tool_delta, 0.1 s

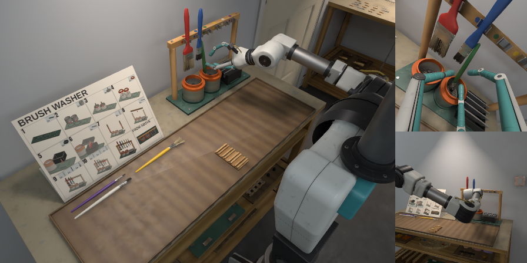R 71 685 1085, -67 46 59, 62 -10 78, 38, tips 0 -26 199, 22 13 199, -22 13 199. Base. Camera 851, 1 72 70, 100 -2 0

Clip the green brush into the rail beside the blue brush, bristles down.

R500503509500508497502t500499500i501501500m499501500 B500500500
